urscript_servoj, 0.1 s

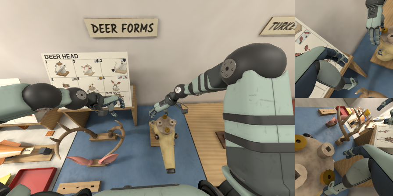R joints 135 1 -4 106 -45 -28 -77, 442 -91 240, 0 0 -100, -10 99 0, 81, tips 14 -9 104, 20 87 105, 5 88 105, -8 34 55. L joints 148 52 50 134 40 -6 -25, 412 118 352, -11 -23 -97, -90 43 0, 41, tips 13 -13 105, 20 -66 105, 5 -66 105, -8 -34 55. Torso joints 838. Base. Head -3 48. Camera 133 -3 750, 66 -4 -75, -5 -100 0
servoj([2.3643, 0.0218, -0.0669, 1.8417, -0.7820, -0.4933, -1.3459]) # right
rq_move(0) # right
set_thumb([0.014, -0.009, 0.104]) # right
set_index([0.020, 0.087, 0.105]) # right
set_middle([0.005, 0.088, 0.105]) # right
set_ring([-0.008, 0.034, 0.055]) # right
servoj([2.5805, 0.9040, 0.8795, 2.3329, 0.7051, -0.1060, -0.4423]) # left
rq_move(126) # left
set_thumb([0.013, -0.013, 0.105]) # left
set_index([0.020, -0.066, 0.105]) # left
set_middle([0.005, -0.066, 0.105]) # left
set_ring([-0.008, -0.034, 0.055]) # left
set_torso([0.838])
set_base([0.000, 0.000, 0.0000])
set_head([-0.0538, 0.8414])

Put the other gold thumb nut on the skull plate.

servoj([2.3788, 0.0166, -0.0710, 1.8724, -0.7814, -0.4797, -1.3566]) # right
set_thumb([0.012, -0.008, 0.104]) # right
set_index([0.019, 0.087, 0.105]) # right
set_middle([0.005, 0.087, 0.106]) # right
servoj([2.5815, 0.9049, 0.8795, 2.3341, 0.7055, -0.1059, -0.4419]) # left
set_thumb([0.012, -0.012, 0.105]) # left
set_index([0.019, -0.066, 0.105]) # left
